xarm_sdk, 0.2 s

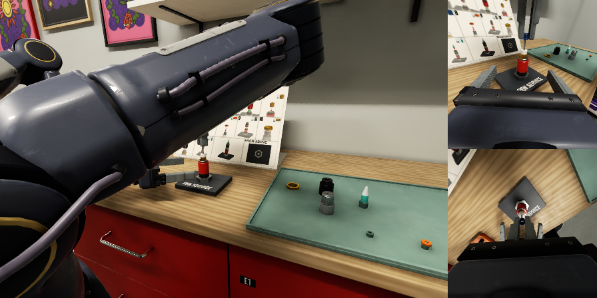R 541 -99 133, 0 0 -100, -60 -80 0, 11. L 502 -61 64, 73 -68 -9, -68 -73 0, 110. Base. Camera 16 -403 288, 87 40 -29, 41 -91 -3
right.set_servo_cartesian([540.7, -99.3, 133.4, 179.9, 0.1, -37.2])
right.set_gripper_position(84)
left.set_servo_cartesian([502.3, -60.6, 64.0, -178.2, -84.6, -44.9])
left.set_gripper_position(849)
base.move(0.0, 0.0, 0.0)

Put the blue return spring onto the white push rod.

right.set_servo_cartesian([541.4, -99.1, 126.0, 180.0, 0.2, -37.2])
right.set_gripper_position(65)
left.set_servo_cartesian([502.3, -60.6, 63.9, -177.9, -84.7, -45.2])
base.move(0.0, 0.2, 0.0)
